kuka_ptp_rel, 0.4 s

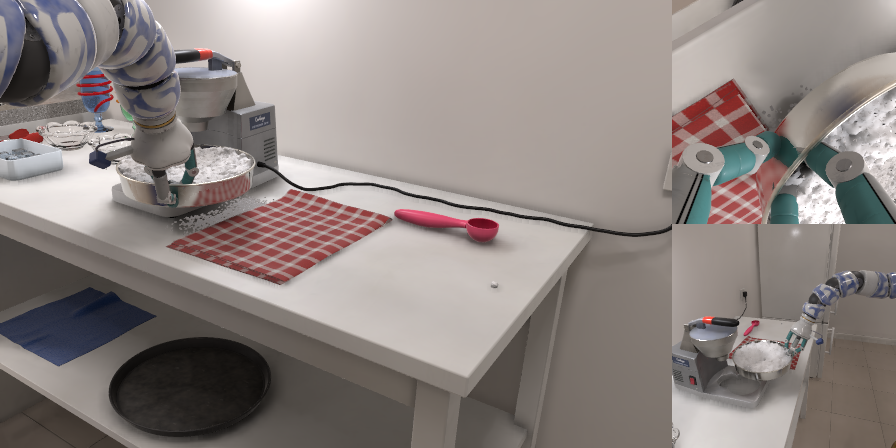R joints 4 -7 24 33 48 -24 -10, 510 -161 82, 39 27 -88, 73 50 47, 0, tips 0 -11 147, 4 3 148, -4 3 147. Torso joints 870. Camera -137 -893 406, 78 51 -36, 56 -83 3

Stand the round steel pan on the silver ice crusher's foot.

PTP_REL {A1 -9.04, A2 0.32, A3 -3.83, A4 -0.24, A5 -8.41, A6 -1.02, A7 4.36}
GRIP(52.4)
